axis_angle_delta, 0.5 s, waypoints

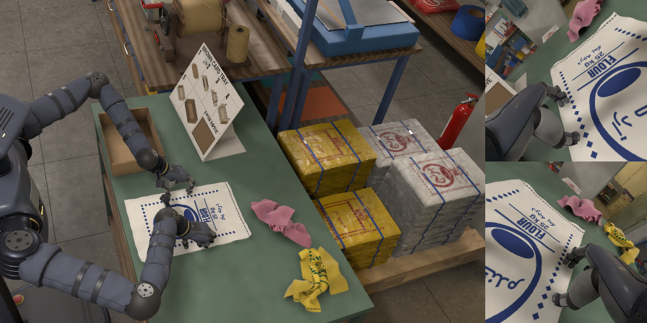R 579 -132 856, 2 0 -100, 100 0 2, 58, tips 15 11 125, 23 83 125, 6 83 125, -10 40 66, -22 39 60. L 582 99 856, 2 0 -100, -100 2 -2, 57, tips 15 -11 125, 23 -83 125, 6 -83 125, -10 -40 65, -21 -39 59. Base. Camera 226 -1037 2270, 33 62 -72, 93 -36 11

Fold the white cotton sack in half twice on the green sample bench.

right position: 0.0 0.0 -0.4; rotation: -0.44 -0.90 0.05 0.2; gripper: 4.4; thumb: 0.0 0.5 -0.1; index: 0.0 -1.0 0.0; middle: 0.0 -0.9 0.0; ring: 0.0 0.0 0.0; little: 0.1 0.0 -0.1
left position: 0.0 0.1 -0.4; rotation: 0.48 -0.88 0.02 0.2; gripper: 4.3; thumb: 0.1 -0.5 0.0; index: 0.0 1.0 0.0; middle: 0.0 1.0 0.0; ring: 0.0 0.0 0.0; little: 0.0 0.0 0.0
